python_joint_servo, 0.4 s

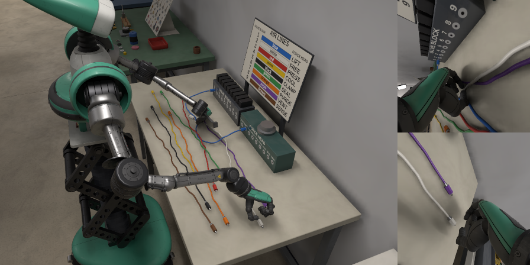R joints -1 65 -12 89 24 -44 16, 463 -572 40, -1 -51 -86, 100 -1 -1, 11, tips 18 29 106, 18 65 108, 7 43 74, -10 40 66, -21 39 60. L joints 54 11 -81 69 16 -104 81, 484 111 -1, -25 42 -87, -85 -53 -1, 0, tips 17 -40 105, 18 -62 107, 7 -43 74, -10 -40 65, -21 -39 59. Torso joints 321. Base. Camera 6 -1169 982, 27 74 -61, 94 -35 0
right.servo_j([-0.011, 1.138, -0.209, 1.559, 0.415, -0.771, 0.287])
right.gripper.move(0.011)
right.move_thumb(0.018, 0.029, 0.106)
right.move_index(0.018, 0.065, 0.108)
right.move_middle(0.007, 0.043, 0.074)
right.move_ring(-0.010, 0.040, 0.066)
right.move_little(-0.021, 0.039, 0.060)
left.servo_j([0.947, 0.184, -1.417, 1.205, 0.271, -1.820, 1.412])
left.gripper.move(0.000)
left.move_thumb(0.017, -0.040, 0.105)
left.move_index(0.018, -0.062, 0.107)
left.move_middle(0.007, -0.043, 0.074)
left.move_ring(-0.010, -0.040, 0.065)
left.move_little(-0.021, -0.039, 0.059)
torso.move(0.321)
base.move(0.000, 0.000, 0.000)

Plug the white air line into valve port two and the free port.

right.servo_j([-0.009, 1.137, -0.210, 1.558, 0.415, -0.771, 0.286])
right.move_thumb(0.018, 0.028, 0.107)
right.move_index(0.018, 0.066, 0.108)
right.move_ring(-0.010, 0.040, 0.065)
right.move_little(-0.021, 0.039, 0.059)
left.servo_j([0.948, 0.184, -1.417, 1.203, 0.271, -1.819, 1.411])
left.move_thumb(0.018, -0.043, 0.107)
left.move_index(0.017, -0.063, 0.108)
left.move_middle(0.007, -0.043, 0.075)
left.move_ring(-0.010, -0.040, 0.066)
